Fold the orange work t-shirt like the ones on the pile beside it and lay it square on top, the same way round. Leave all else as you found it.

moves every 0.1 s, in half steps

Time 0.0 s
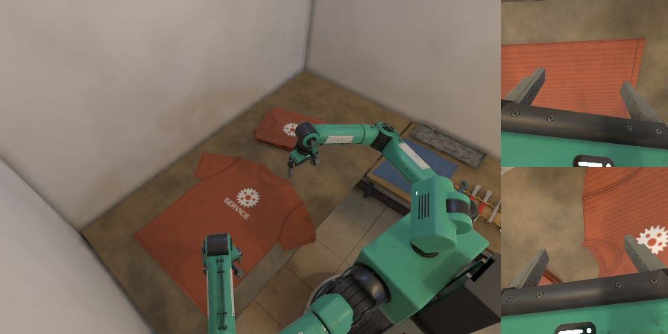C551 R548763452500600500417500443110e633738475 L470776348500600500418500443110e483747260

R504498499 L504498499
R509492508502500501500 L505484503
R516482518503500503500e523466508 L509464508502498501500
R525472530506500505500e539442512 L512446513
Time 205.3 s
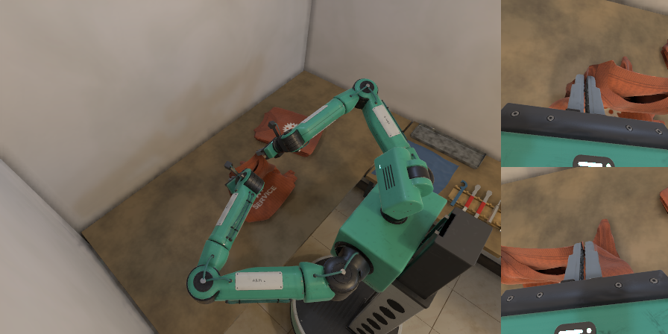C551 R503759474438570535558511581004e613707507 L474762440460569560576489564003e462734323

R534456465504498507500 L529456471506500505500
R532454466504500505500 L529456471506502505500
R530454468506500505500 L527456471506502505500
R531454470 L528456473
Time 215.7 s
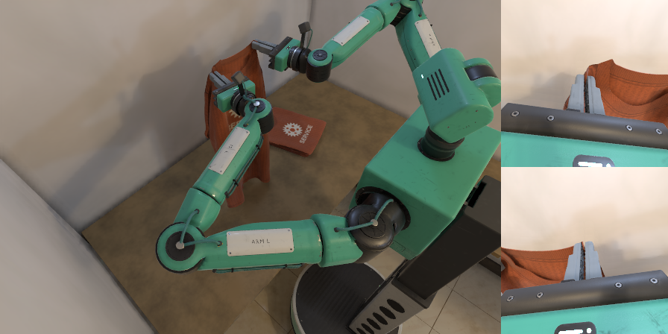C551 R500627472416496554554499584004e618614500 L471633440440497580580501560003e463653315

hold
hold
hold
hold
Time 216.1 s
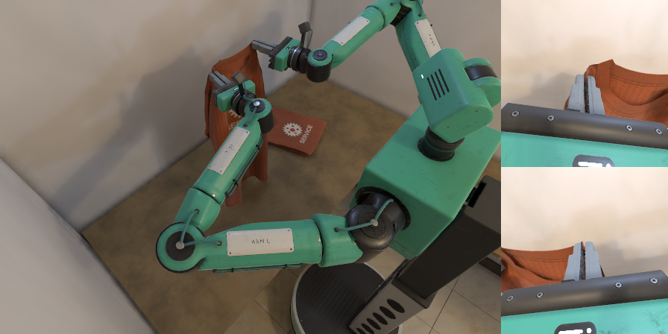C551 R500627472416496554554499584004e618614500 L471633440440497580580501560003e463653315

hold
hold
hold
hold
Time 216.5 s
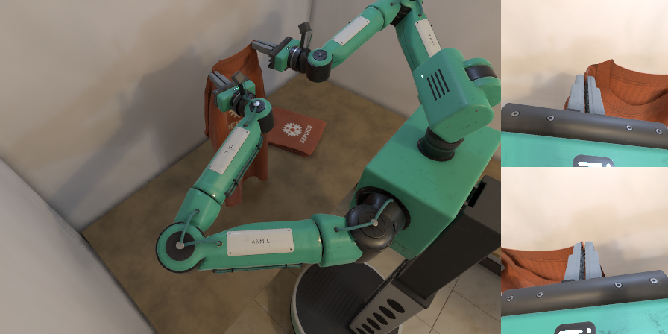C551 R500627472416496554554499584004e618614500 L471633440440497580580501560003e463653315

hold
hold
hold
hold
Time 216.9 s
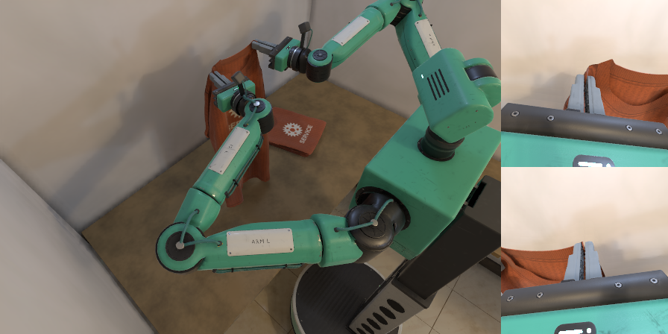C551 R500627472416496554554499584004e618614500 L471633440440497580580501560003e463653315

hold
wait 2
R491498513498500499500 L491496511
R478496525e494504502 L478494525498500499500
R468496534498500499500e490506501 L470494534497500497500
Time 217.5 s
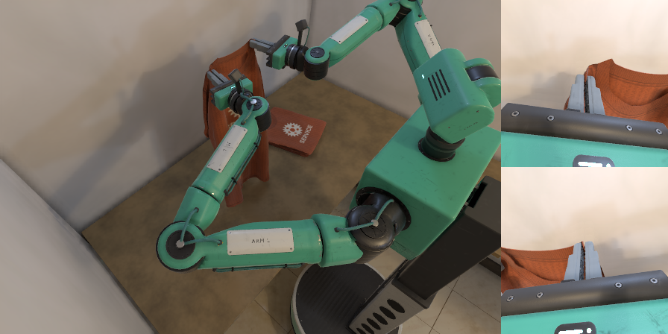C551 R498627474416498554554499584004e618614500 L468633443440498580580501560003e463653317

R465498537497500497500e488510501 L465496537497500497500
R462498540497500497500e486512502 L459496539497500497500
R459496543497500497500e484512501 L458496541497500497500
R457496546497500497500e479512500 L455496545497500497500
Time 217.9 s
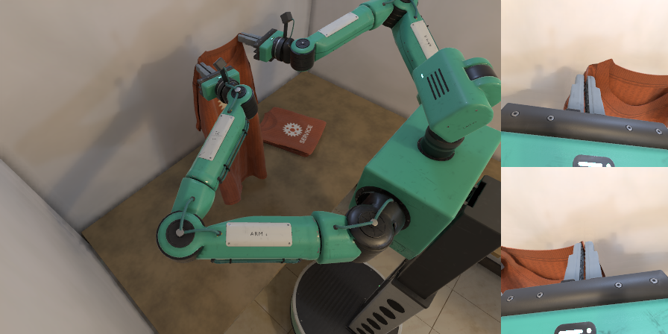C551 R488627483416501554554500584004e615616500 L458632452440501580580500560003e462652322

R453498547496500495500e476512497 L451496548497500497500
R449500553496500495500e472514496 L448498551494500495500
R447500553494500495500e467516495 L447498553494500495500
R447500553494500495500e464514492 L447498553497500497500
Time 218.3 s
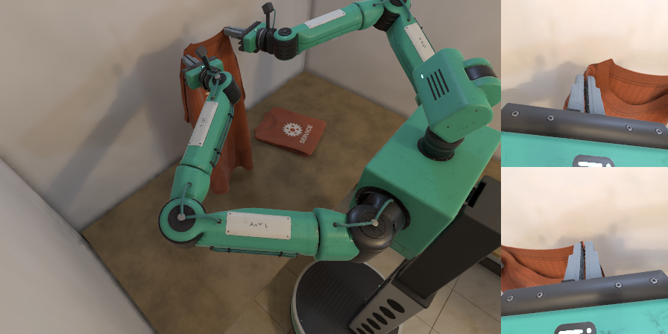C551 R476627495416506554554501584004e609618499 L446632463440506580580499560003e462651330

R447498555497500497500e461514488 L447500553497500497500
R447500553497500497500e458514485 L449500553494500495500
R447500553494500495500 L449500553494500495500
R448500551494500495500 L449500553496500495500
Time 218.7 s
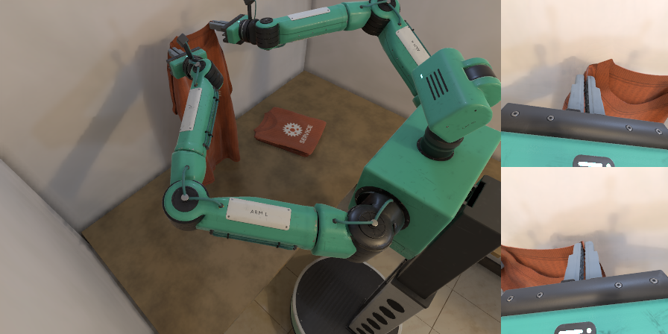C551 R463628507416511554554502584004e601620496 L434633475440511579580498560003e464649340

R451500548494500495500 L451502552496500495500
R455502546496500495500e451514475 L454504549494500495500
R459502543496500495500e450514473 L459504543494500495500
R461504538497500497500e448520471 L461502538497500497500
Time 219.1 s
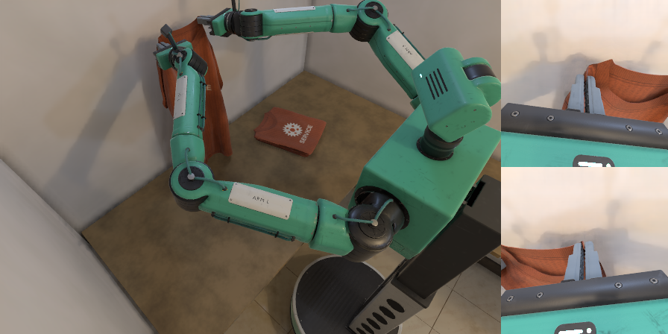C551 R452629517417517553554502584004e592623491 L422634486441517579580497560003e466646352

R464506535495500497500 L464504533497500497500
R470504532497500497500 L469506530497500497500
R476504524498500499500 L476504526498500499500
R489502512 L489500514
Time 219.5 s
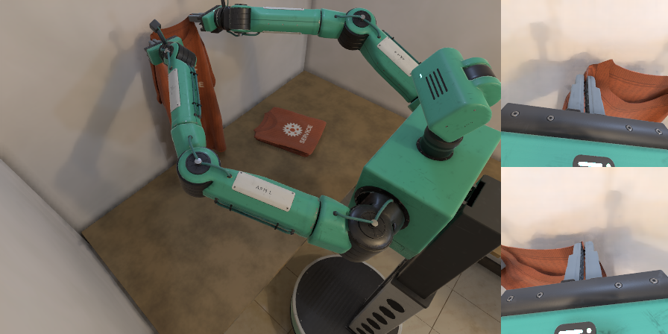C551 R444631524417520552554503584004e583627486 L414636493442520579580497560003e469645361

R503496503500500500500
hold
R507496496
L504498499
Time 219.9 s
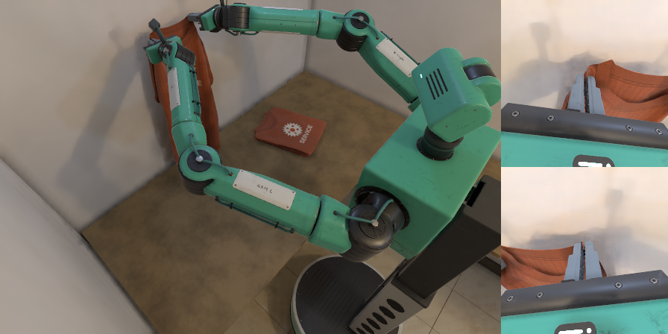C551 R444630525417520552554503584004e583627485 L414636493441520579580497560003e469645361

hold
hold
R504502499
hold
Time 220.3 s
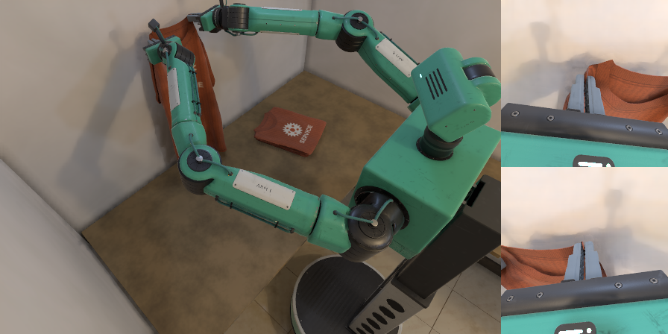C551 R443631525417520552554503584004e582628485 L414636493441520579580497560003e469645361

R506498498
hold
hold
R514512490498500499500 L512510490497500497500
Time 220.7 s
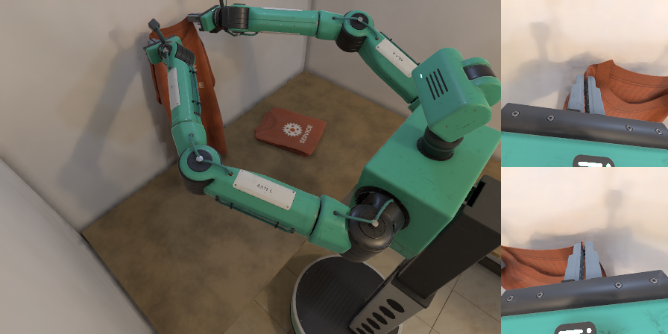C551 R443631525417520552554503584004e582628485 L414636493441520579580497560003e469645361

R522524481496500495500 L520524484494500495500
R527528480496500495500 L525530480494500495500
R529528477494500495500 L525530478494500495500
R529532477494500493500 L525530478494500493500
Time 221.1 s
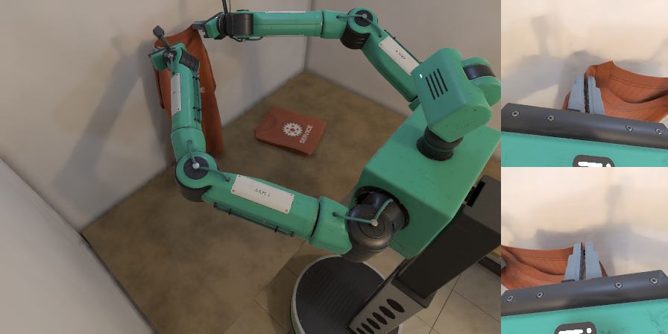C551 R447637521418525552554504584004e587627489 L418642490442525578580496561003e467647357

R527534478494500493500 L524532476494500493500e494504485
R526536476494500493500 L526534476494500493500
R531536476494502493500e510498507 L528534475494500493500
R532536474493502492500 L530536475492500494500
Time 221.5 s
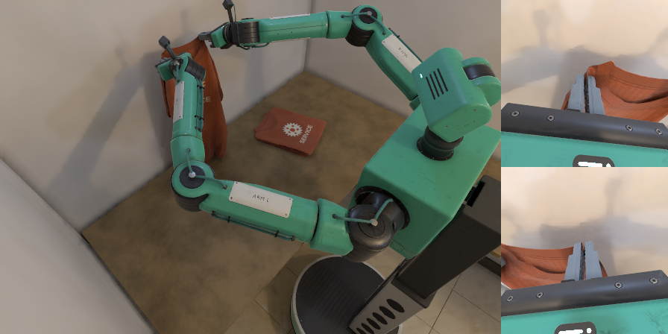C551 R453645516420531551555505584004e591627492 L423650485443531576579495561003e466648351

R532536474493500492500 L530534473492498494500
R533538472493500492500 L532536474494498493500
R534540473493502492500 L532538474494500493500
R533542472491502492500 L531540472491500492500
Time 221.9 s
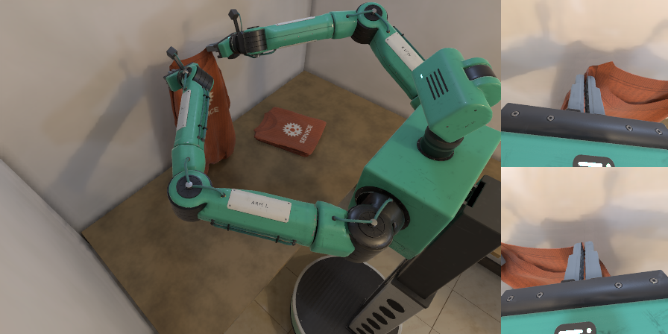C551 R459654510422538550556505583004e595626495 L429659479444537574578494562003e464651346

R535542469491500492500 L533542470491500492500
R537542468493500492500e513502509 L535542469491500492500
R537542470493500492500 L535542471491500492500
R537544468493502492500 L535542469491498492500
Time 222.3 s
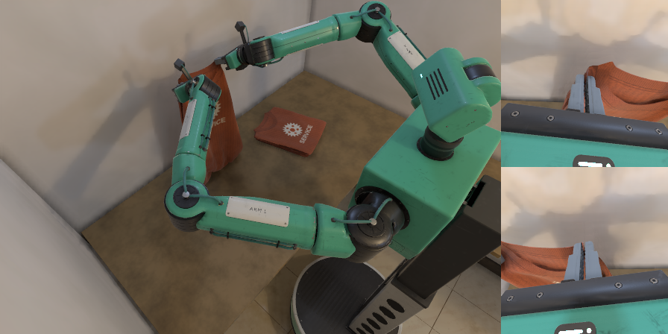C551 R466663504425546547556507582004e599627498 L436668473447545571578493562003e463653340

R538546466491502490500 L537544468491498492500
R538546466491500490500 L537546468491498492500
R536546467491500490500e504506505 L539544468491500492500
R538548466491502490500 L538544466491500490500
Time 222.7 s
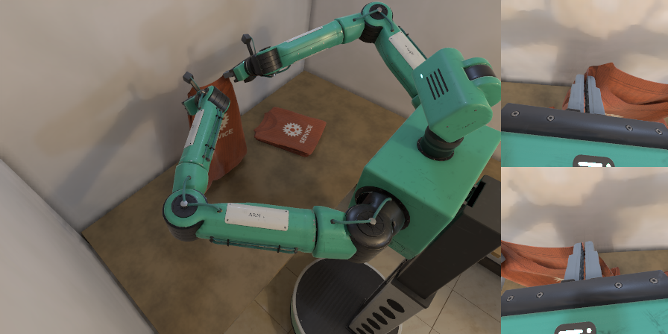C551 R474674497429554545557508582004e601628500 L443678466449553568577492564003e462656336

R540546465493502490500 L537546464491500490500
R540548465493500490500 L538546466490500493500
R540550465491500490500 L538546466490498493500
R540550465491502492500e501512504 L539548468491498492500e497508488
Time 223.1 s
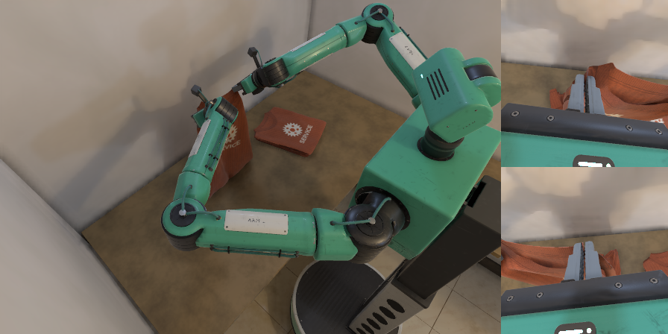C551 R482685489433561542558508581004e603630502 L451689459452560564576492565003e462658332

R542550465494502493500 L540550465491500492500
R542548465496500493500 L537546464494500493500
R541548463496500493500 L537548462494498495500
R541548463496500495500 L539550463495500497500
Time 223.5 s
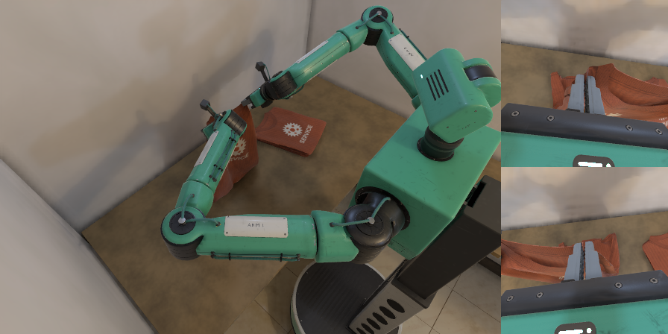C551 R490696482437566540559509580004e604633503 L459700451455566560575491566003e462661327

R542550465496500495500e497516505 L539548463495500497500
R542552465496502495500e495516504 L539550463494500495500
R541552463496502495500e493520504 L540550465494500495500
R539552463496500495500e493524504 L540550465494498495500
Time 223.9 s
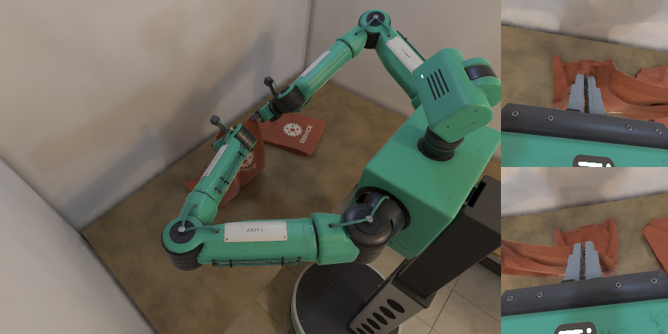C551 R499707474439569538560509579004e603637504 L467711443457569558575491566003e462665323

R539550463496500495500e493524504 L538548466494498495500
R541550463496502495500e490526503 L539548463494500495500
R540548465496502493500e490526503 L538544466495500497500
R525528478e494516502 L525528478
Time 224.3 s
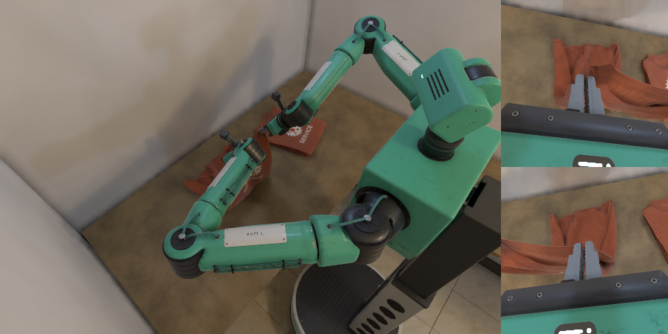C551 R507719467442573537561508579004e601642505 L475722436459572555574491567003e462670321

Re496506499 L510508493
R504500499
hold
hold
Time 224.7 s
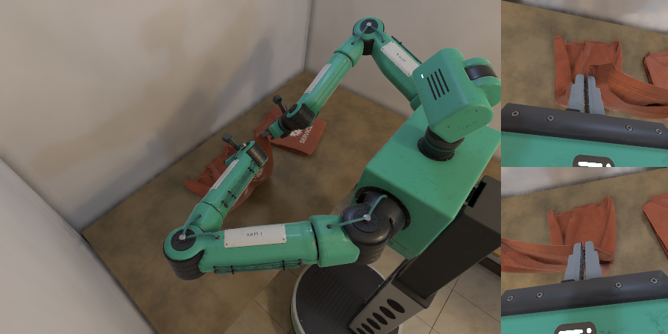C551 R508720466443574537561508579004e601643504 L476723435459573555574492567003e462671321

hold
R504496501
R504494501
hold
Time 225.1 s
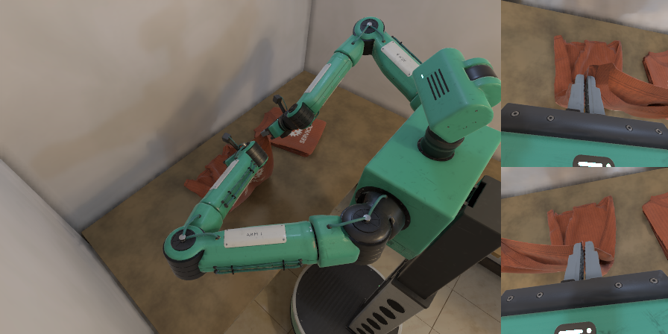C551 R508720466443574537561508579004e601642505 L476723435459573555574492567003e462671321

hold
R504498499
hold
hold
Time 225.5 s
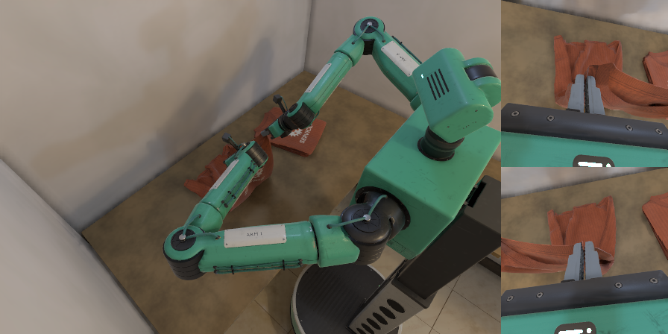C551 R508720466443574537561508579004e601642505 L476723435459573555574492567003e462671321

hold
hold
hold
hold
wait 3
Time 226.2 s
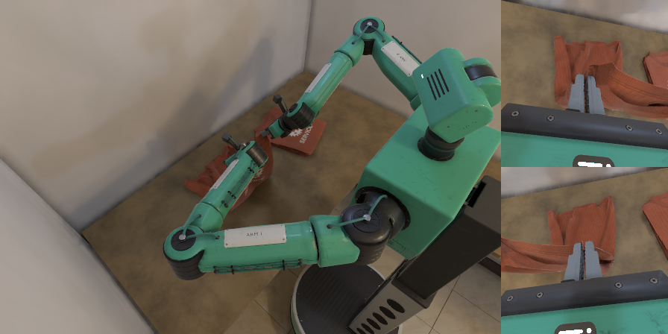C551 R508720466443574537561508579004e601642505 L476723435459573555574492567003e462671321

hold
hold
hold
R521520486498500499500 L518520484498500499500
R537544470497500497500 L535542469496500495500
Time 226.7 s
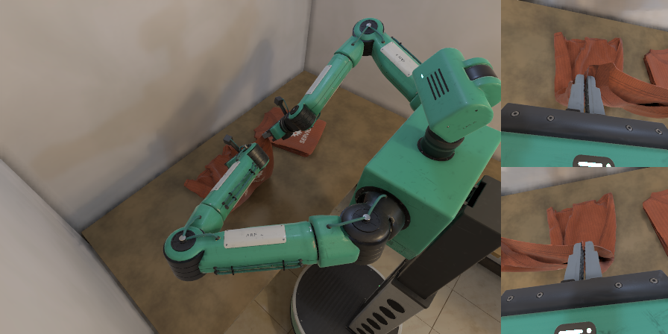C551 R510723464444575536561509579004e601644505 L478727433460574554574491567003e462671320

R543554462496500495500e485532498 L541550463496498495500
R543552462496500495500e484528496 L541550463494498495500
R542550465496500495500e487532498 L541550463495500497500
R542552465496502495500e487540500 L541550463495500497500
